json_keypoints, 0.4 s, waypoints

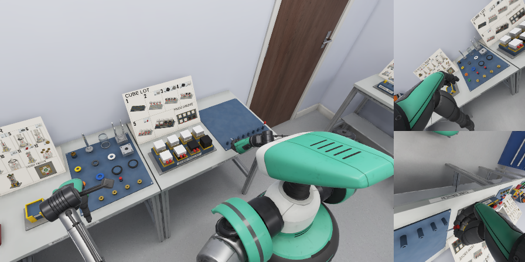R 491 -186 83, 88 -18 -44, -13 80 -59, 1, tips 14 38 124, 24 58 125, 6 52 125, -10 43 56, -22 42 51. L 369 565 332, -1 0 -100, -100 1 1, 96, tips 15 12 123, 21 -106 124, 4 -106 125, -13 -107 122, -28 -104 102. Base. Camera -69 468 1017, 57 -39 -72, -52 -85 6
{"right": {"points": [385.7, -164.1, 136.0, 492.6, -194.3, 89.4, 489.8, -177.3, 76.8], "thumb": [14.4, 38.4, 123.6], "index": [23.7, 57.8, 125.1], "middle": [5.6, 51.8, 124.6], "ring": [-10.2, 42.6, 55.9], "little": [-22.1, 41.9, 50.8]}, "left": {"points": [370.0, 564.9, 452.3, 311.1, 565.6, 332.7, 427.1, 564.9, 331.8], "thumb": [15.1, 12.0, 123.1], "index": [21.1, -105.7, 124.2], "middle": [4.0, -106.2, 125.3], "ring": [-12.5, -106.9, 121.5], "little": [-28.1, -104.4, 102.2]}, "base": [0.0, 0.0, 0.000]}

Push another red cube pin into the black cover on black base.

{"right": {"points": [354.8, -96.0, 90.2, 474.7, -104.4, 82.7, 472.8, -92.2, 66.9], "thumb": [16.0, 47.4, 120.7], "index": [21.7, 48.8, 122.1], "middle": [5.7, 50.5, 124.0], "ring": [-10.3, 42.8, 55.7], "little": [-21.7, 41.9, 50.7]}, "left": {"points": [370.2, 564.9, 452.2, 311.3, 565.6, 332.6, 427.3, 564.9, 331.7]}}
